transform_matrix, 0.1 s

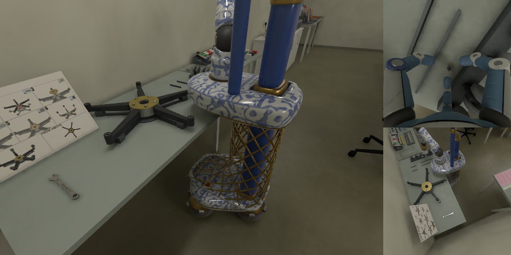R 255 -255 829, 23 14 -96, 3 -99 -13, 51, tips 0 -34 135, 29 17 135, -29 17 135. Base. Camera -352 842 1296, 50 -66 -56, -81 -58 -3
matrix: 0.972 0.027 0.233 0.255 -0.005 -0.991 0.136 -0.255 0.234 -0.134 -0.963 0.829; gripper: 0.051; thumb: 0.000 -0.034 0.135; index: 0.029 0.017 0.135; middle: -0.029 0.017 0.135
base: 0.000 0.000 0.000

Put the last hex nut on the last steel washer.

matrix: 0.972 0.027 0.233 0.262 -0.005 -0.991 0.136 -0.257 0.234 -0.133 -0.963 0.823; gripper: 0.052; thumb: 0.000 -0.034 0.134; index: 0.030 0.017 0.135
